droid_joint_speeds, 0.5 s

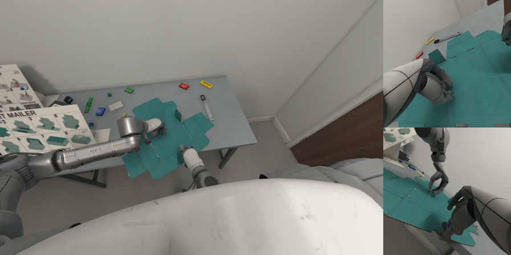R joints -19 21 -60 119 -64 -50 67, 357 -35 49, 50 10 -86, 84 17 51, 21, tips 15 25 122, 17 77 124, 7 47 80, -11 43 71. L joints 41 47 -78 118 25 -49 43, 511 73 34, -1 0 -100, -65 76 0, 14, tips 16 -36 134, 25 -65 135, 6 -66 136, -12 -67 131. Torso joints 818. Base. Head -13 58. Camera 120 -16 682, 52 -12 -85, -23 -97 0

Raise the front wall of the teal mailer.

[0.02, 0.30, 0.14, -0.10, -0.02, 0.51, 0.25, 0.80, 0.000, 0.000, 0.000, 0.000, 0.000, 0.000, 0.000, 0.000, 0.000, 0.000, 0.000, 0.000, -0.21, -0.10, 0.03, -0.06, -0.33, -0.13, 0.26, 0.87, 0.000, 0.000, 0.000, 0.000, 0.000, 0.000, 0.000, 0.000, 0.000, 0.000, 0.000, 0.000, -0.002, 0.000, 0.000, 0.000, 0.00, 0.00]
